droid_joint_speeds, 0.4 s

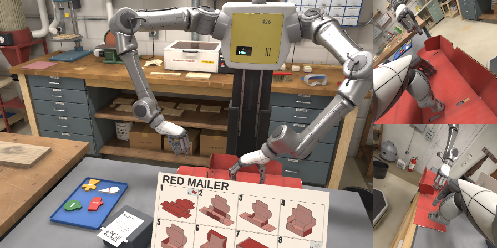R joints 82 63 -140 107 46 26 16, 498 -246 927, -2 22 -98, 17 96 21, 10, tips 15 32 134, 16 69 136, 7 47 80, -11 44 71. L joints 72 35 -119 83 -19 12 84, 533 22 857, 0 -1 -100, -2 100 -1, 86, tips 10 1 133, 25 -101 135, 6 -100 134, -12 -102 131. Torso joints 879. Base. Camera 1538 17 1568, -88 -21 -43, -23 97 -1

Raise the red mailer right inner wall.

[-0.63, -0.02, 0.33, -0.62, -0.45, 0.93, -0.03, 0.86, -0.001, -0.007, 0.000, 0.000, 0.007, 0.000, 0.000, 0.000, 0.000, 0.000, 0.000, 0.000, -0.05, -0.02, 0.02, -0.05, 0.00, 0.01, -0.03, 0.20, 0.000, 0.000, 0.000, 0.000, 0.000, 0.000, 0.000, 0.000, 0.000, 0.000, 0.000, 0.000, 0.021, 0.000, 0.000, 0.000]
